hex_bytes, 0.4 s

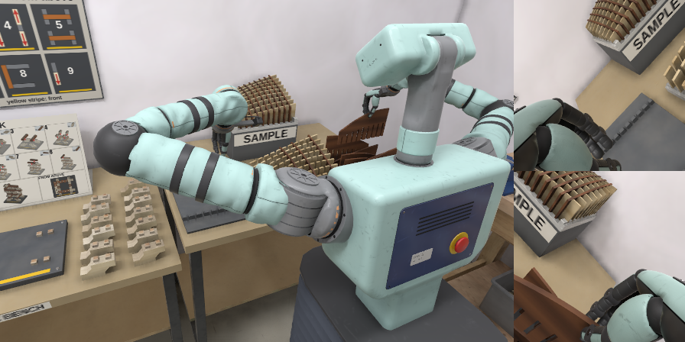R 428 423 1124, -2 100 3, -42 -4 91, 2, tips 13 32 105, 18 46 105, 3 47 106. L -82 437 814, 0 100 1, 40 1 -92, 12, tips 13 -27 105, 18 -51 105, 3 -52 105. Base. Camera 658, 2 52 85, 100 -4 0

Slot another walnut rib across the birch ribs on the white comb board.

8438017D58028047AAFFF800800800800800800800800800800800800800800800D97800800800800800800800800800800800800
